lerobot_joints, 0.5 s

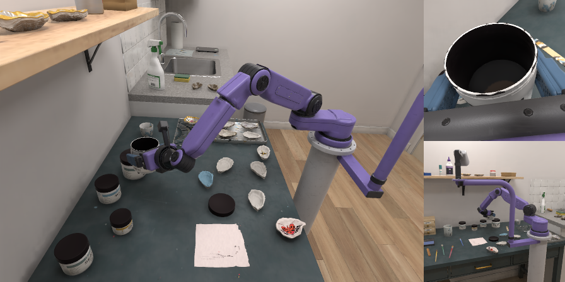R joints 0 -35 62 76 -79 67 -44, 656 123 167, 63 -66 -40, -74 -68 -3, 88. Camera 471 735 618, -3 -84 -54, -100 0 6
{"j1.pos": 0.1, "j2.pos": -34.7, "j3.pos": 61.6, "j4.pos": 76.0, "j5.pos": -79.5, "j6.pos": 66.9, "j7.pos": -44.4, "grip.pos": 94}

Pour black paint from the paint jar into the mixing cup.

{"j1.pos": 7.3, "j2.pos": -29.4, "j3.pos": 61.3, "j4.pos": 75.8, "j5.pos": -84.1, "j6.pos": 60.7, "j7.pos": -45.3, "grip.pos": 89}
